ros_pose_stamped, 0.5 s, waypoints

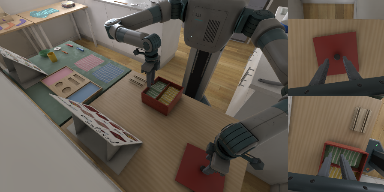R 522 -118 146, 0 -1 -100, -99 -10 0, 28. L 737 332 85, 0 0 -100, 99 16 -1, 50. Base. Camera 1027 232 722, -52 -42 -75, -60 80 -3
right_pose: {position: {x: 0.5215, y: -0.1180, z: 0.1456}, orientation: {x: 0.742, y: -0.670, z: 0.002, w: 0.002}}
right_gripper: {position: 0.0282}
left_pose: {position: {x: 0.7374, y: 0.3320, z: 0.0854}, orientation: {x: -0.650, y: -0.760, z: 0.002, w: 0.001}}
left_gripper: {position: 0.0498}
base: {forward: 0.0000, left: 0.0000, turn_left: 0.000}

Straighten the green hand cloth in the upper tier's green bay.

right_pose: {position: {x: 0.5275, y: -0.0974, z: 0.1075}, orientation: {x: 0.707, y: -0.707, z: 0.001, w: -0.002}}
left_pose: {position: {x: 0.7376, y: 0.3322, z: 0.0851}, orientation: {x: -0.650, y: -0.760, z: 0.002, w: 0.001}}
base: {forward: 0.0001, left: 0.0000, turn_left: 0.000}
